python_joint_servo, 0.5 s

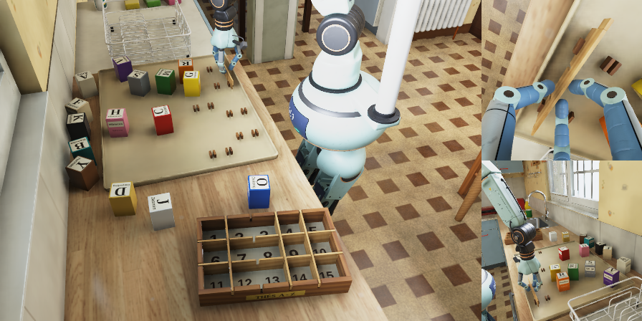R joints 40 21 129 5 27 -44, 284 -242 47, 0 0 -100, 100 0 0, 21, tips 0 -19 146, 16 9 147, -16 10 147. Torso joints 322. Base. Camera 578 982 764, -20 -70 -68, -96 27 0
arm.servo_j([0.698, 0.358, 2.253, 0.089, 0.477, -0.774])
arm.gripper.move(0.021)
arm.move_thumb(0.000, -0.019, 0.146)
arm.move_index(0.016, 0.009, 0.147)
arm.move_middle(-0.016, 0.010, 0.147)
torso.move(0.322)
base.move(0.000, 0.000, 0.000)

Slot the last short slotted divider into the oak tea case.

arm.gripper.move(0.006)
arm.move_thumb(0.000, -0.010, 0.146)
arm.move_index(0.009, 0.005, 0.147)
arm.move_middle(-0.009, 0.005, 0.147)
